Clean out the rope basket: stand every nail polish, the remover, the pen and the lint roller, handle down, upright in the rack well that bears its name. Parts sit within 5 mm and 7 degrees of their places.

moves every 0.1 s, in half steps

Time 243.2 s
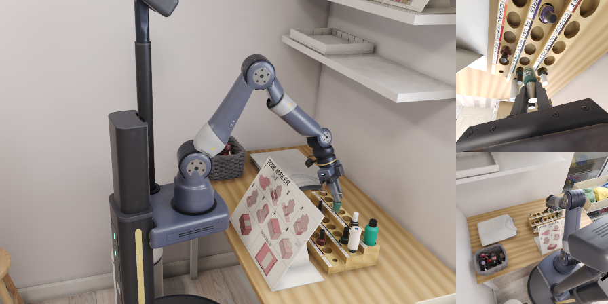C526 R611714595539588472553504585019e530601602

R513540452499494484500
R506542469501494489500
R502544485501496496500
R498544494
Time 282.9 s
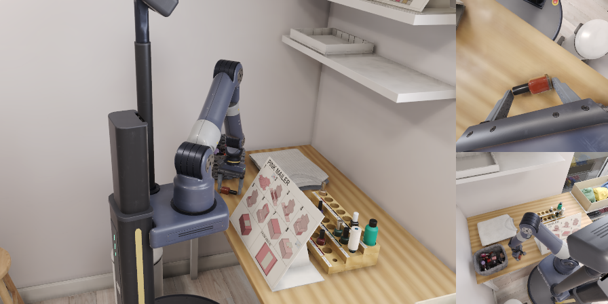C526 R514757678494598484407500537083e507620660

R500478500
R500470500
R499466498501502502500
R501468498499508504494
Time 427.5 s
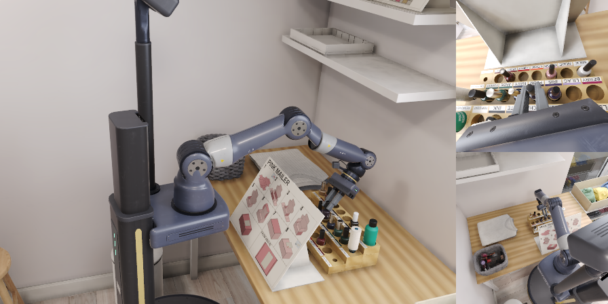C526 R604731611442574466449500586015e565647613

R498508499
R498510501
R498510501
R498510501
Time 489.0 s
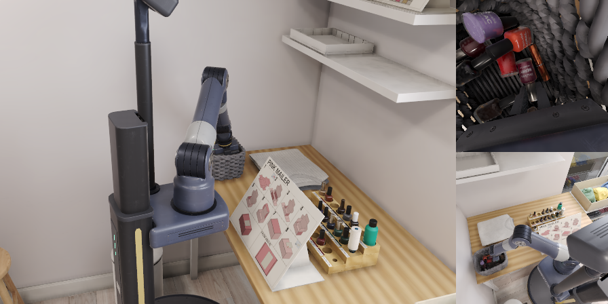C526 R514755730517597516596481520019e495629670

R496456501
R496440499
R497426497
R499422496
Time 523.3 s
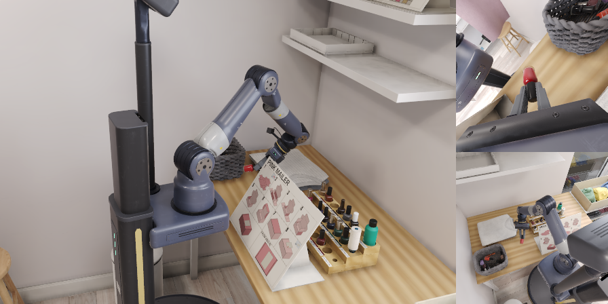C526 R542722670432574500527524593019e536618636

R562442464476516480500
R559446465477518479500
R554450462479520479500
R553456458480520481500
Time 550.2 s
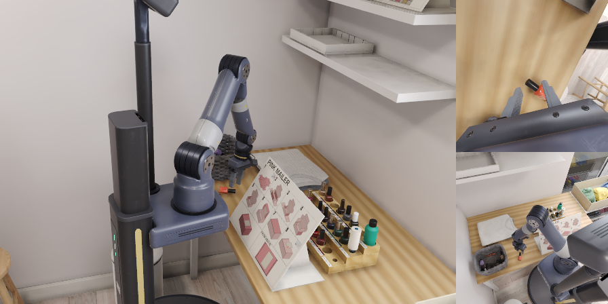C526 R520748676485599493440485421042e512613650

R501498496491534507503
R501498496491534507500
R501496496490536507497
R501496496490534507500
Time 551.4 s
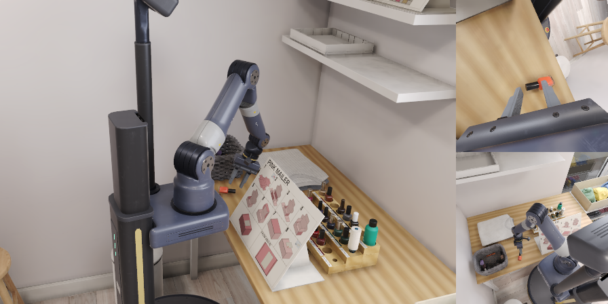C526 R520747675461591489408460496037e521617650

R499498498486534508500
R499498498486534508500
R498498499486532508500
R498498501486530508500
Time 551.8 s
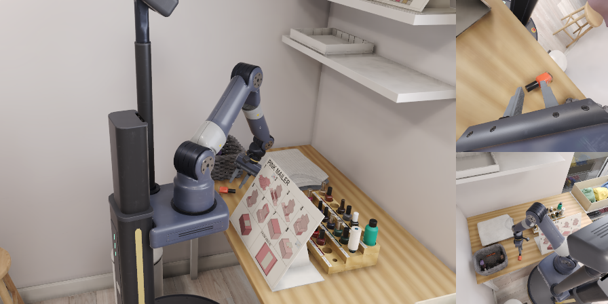C526 R520747675452587490414455524036e524620650

R500498500484532509500
R499500498484530509500
R499500498484530509500
R499500498484530511500
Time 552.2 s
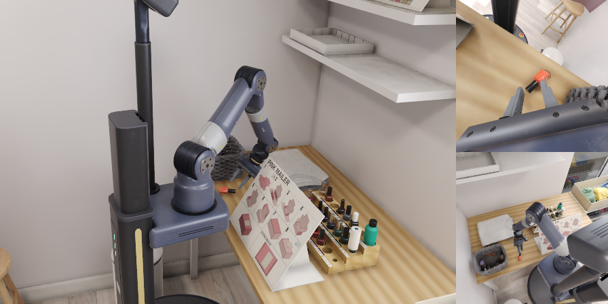C526 R520747675444583491425455548036e527623650

R500500500484530511500
R500500500482530509500
R498500501482530509500
R498500501482530511500
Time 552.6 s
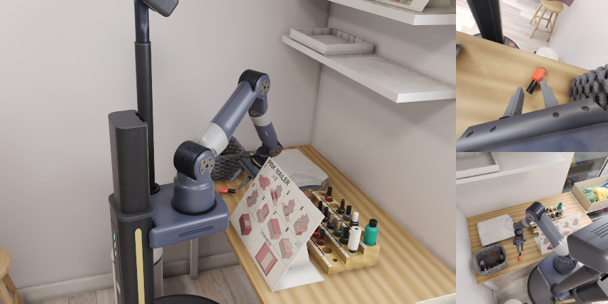C526 R520747676436577494442458570036e531626650

R500502500482528511500
R500502500480528512500
R500502500480528510500
R502500499480528512500
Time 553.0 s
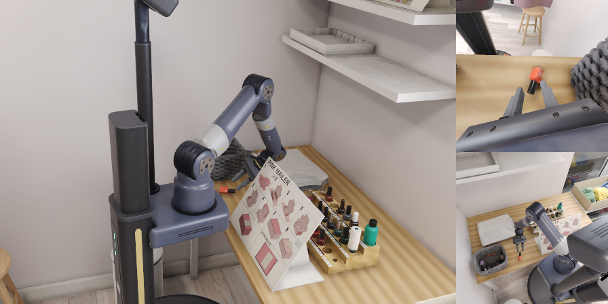C526 R520748676429571498463465586036e535630650

R500500500480526512500
R500502500479526512500
R502500501479526512500
R502500499479526514500
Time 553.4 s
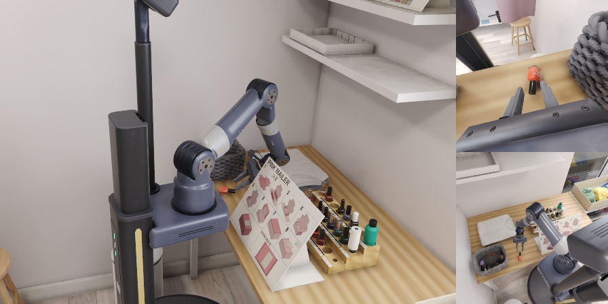C526 R521748676423563502484478596036e539634650

R502500501479526514500
R502500501479526514500
R502498501479524512500
R502498501480520512500
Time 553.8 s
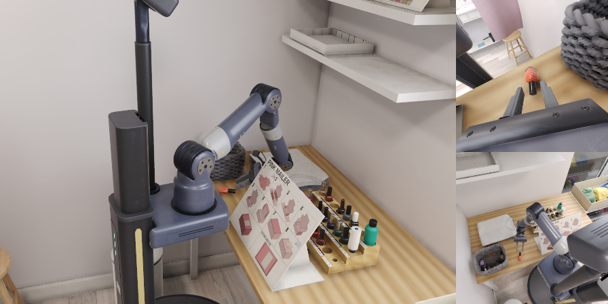C526 R521748677417556507504494600036e542638649

R502500499486516510500
R502500499491510507500
R502498499497504503500
R499498498498502501500
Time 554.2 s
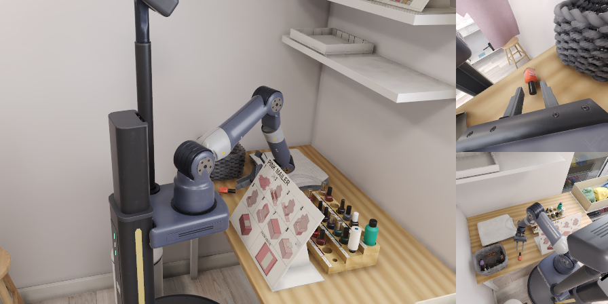C526 R522748678416553509511500599036e544641649

hold
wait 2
R498500499
R495502497
R495504497500500500503
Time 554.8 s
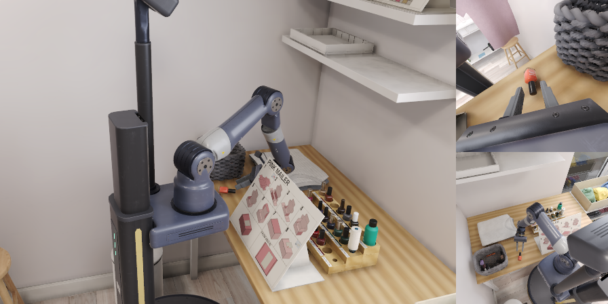C526 R521749677416553509511500599036e544641649

R493506498
R493508498502500499495
R491508496502500499494
R491506496499500498500
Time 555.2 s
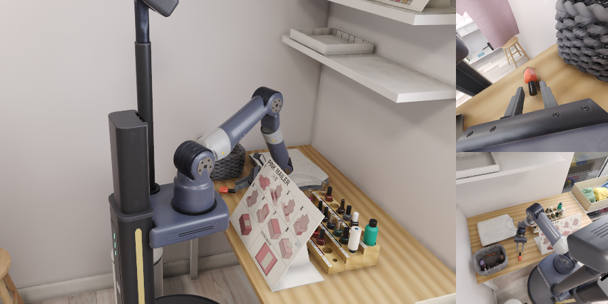C526 R520751677416553509511500599033e544642649

R491506498
R493506498
R493508498
R493508498
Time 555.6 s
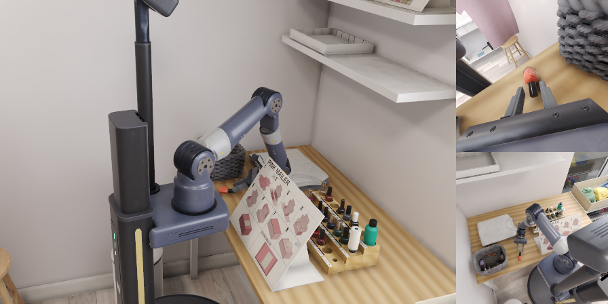C526 R518752677416554509511500599033e544642650

R491506498500500500503
R491506498
R491508498501500498496
R491508498
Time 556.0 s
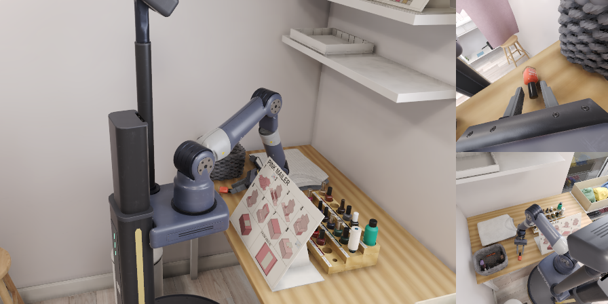C526 R517754677416554509511500599033e543643651

R491506498500500500500
R491506496
R493506498
R493506498
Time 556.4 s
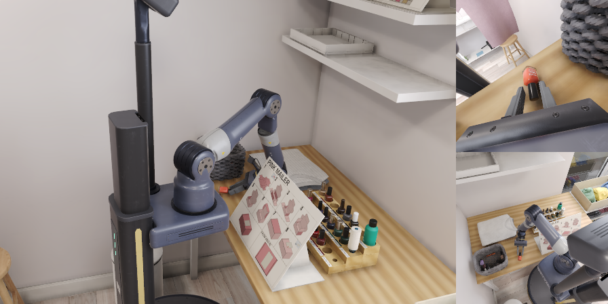C526 R515756677416554509511500599032e543645652

R494504500
R496502499
hold
hold
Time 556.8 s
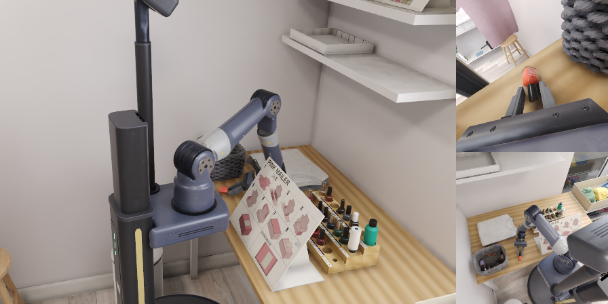C526 R514757677416554509511500599032e543645653

R499498498500500500495
hold
R499500498500500500495
hold
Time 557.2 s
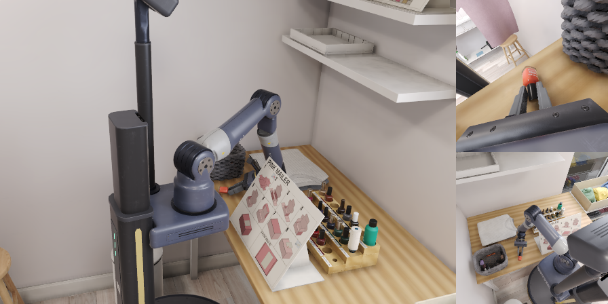C526 R514757677416554509511500599022e543645653

R499498498500500500495
hold
R499498498502500499495
hold
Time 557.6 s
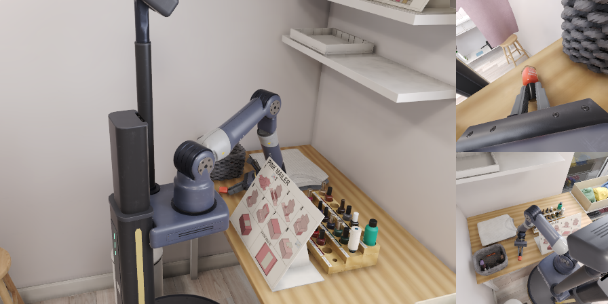C526 R514757677416554509511500599017e543645652

R499498498500500500500
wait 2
R498496499
R498492499
R499486498
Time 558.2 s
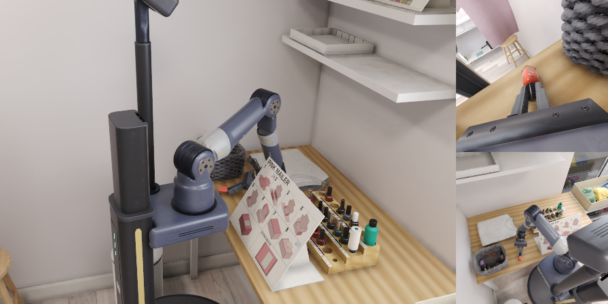C526 R514756677416554509511500599017e543644652

R499478498
R499462498
R501446498
R510436493497500497500
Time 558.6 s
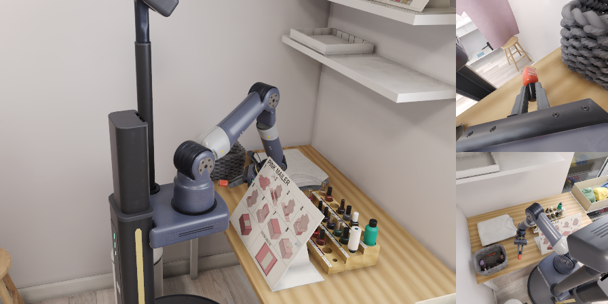C526 R515747677417555509511500599017e541638650

R525434487491500492500
R545438477485500484500
R561444472479502477500
R568448468478504475500
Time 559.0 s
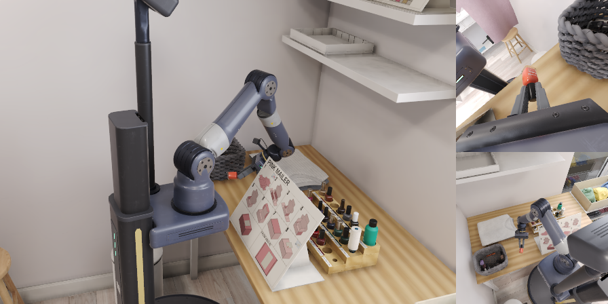C526 R525734672425566503513511598017e537624643

R571452463478506473500
R569452464477508471500
R565450465480508473500
R562448464480510473500
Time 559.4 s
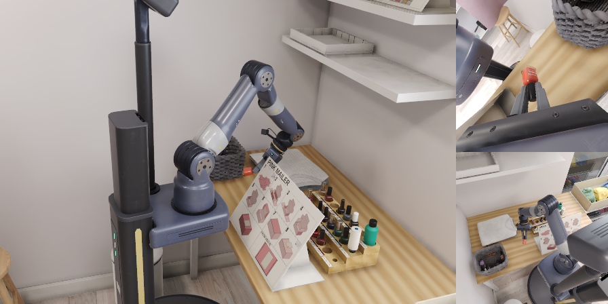C526 R541723665441580495523523595017e532613634

R560448462480512473500
R557448461482512472500
R556450461482512472500
R554456457482516472500
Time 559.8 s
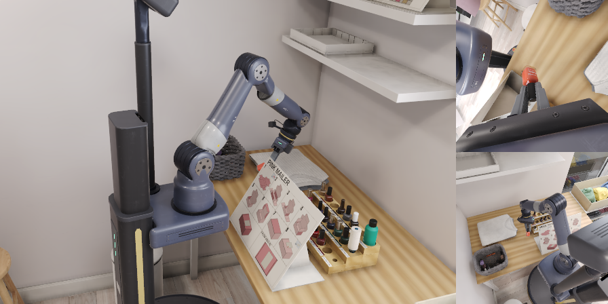C526 R553712657458590488538529588017e526605627

R552466456482516474500
R547474453482516474500
R546478449482518474500
R545484446482518472500
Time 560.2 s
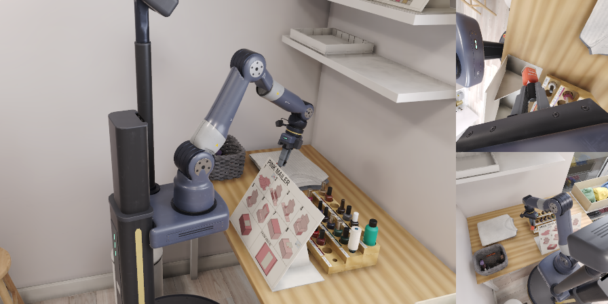C526 R564707646474595480556531577017e523601621

R545492446482518472500
R542498444482518474500
R542504442482518474500
R541512440482518474500
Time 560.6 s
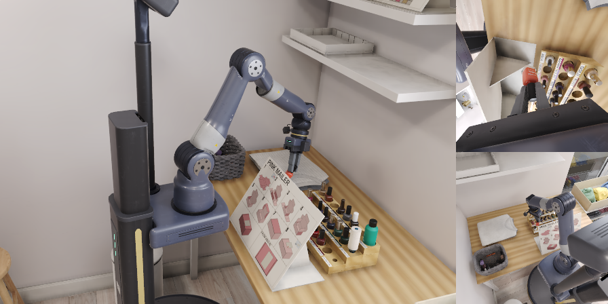C526 R574707634490595470572528564017e522599618

R539520439484516473500
R537528440484514473500
R536534438484514473500
R536540436485514471500
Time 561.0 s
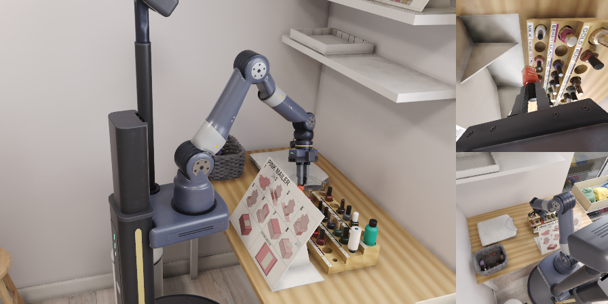C526 R583714620505591459583519552017e525601617

R536540436489512470500
R531540441492508473500
R525540449493506475500
R517540464496504480500
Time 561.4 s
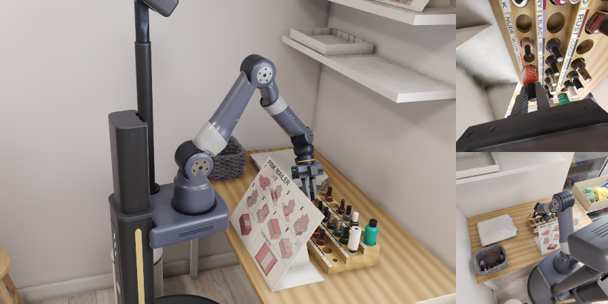C526 R589723608520586453589505545017e531604616

R509542474501502487500
R504542484500502494500
R500542492499500496500
R497538497
